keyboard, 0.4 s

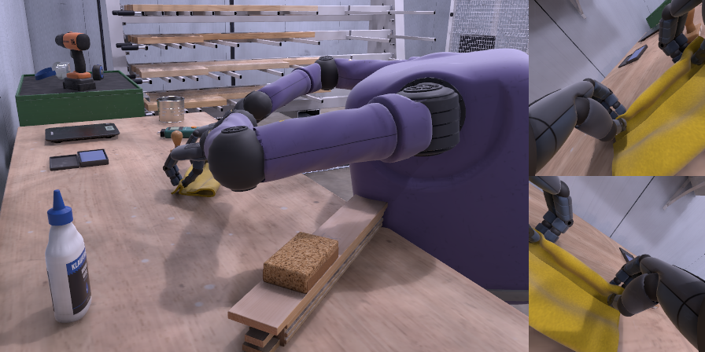R -165 362 1181, -31 95 -6, -95 -31 6, 3, tips 17 33 104, 26 51 106, 7 51 106. L -185 363 1032, -28 95 14, 93 30 -22, 3, tips 17 -32 104, 26 -51 105, 7 -51 105. Camera 389, 0 32 95, 100 0 0

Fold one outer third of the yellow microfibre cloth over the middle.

R> d6 f5 l7 x3 L> d5 f3 k2 l7 x1
